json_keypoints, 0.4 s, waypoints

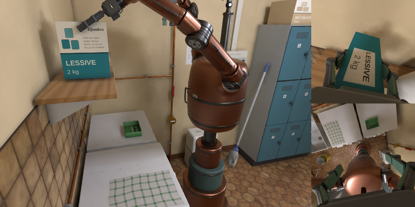R 344 -94 873, 0 0 -100, 0 -100 0, 138. L 827 208 872, 85 0 -53, -1 -100 0, 99. Camera 734 1153 890, -22 -89 -39, -97 24 0
{"right": {"points": [343.7, -93.6, 993.3, 343.5, -14.6, 873.3, 343.6, -172.6, 873.3]}, "left": {"points": [725.7, 208.9, 935.7, 826.7, 148.7, 871.4, 827.6, 268.0, 871.8]}}

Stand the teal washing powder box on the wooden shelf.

{"right": {"points": [341.1, -94.2, 993.8, 341.1, -15.1, 873.9, 341.2, -173.1, 873.8]}, "left": {"points": [721.4, 208.2, 929.1, 822.7, 152.5, 865.4, 823.7, 262.4, 865.7]}}
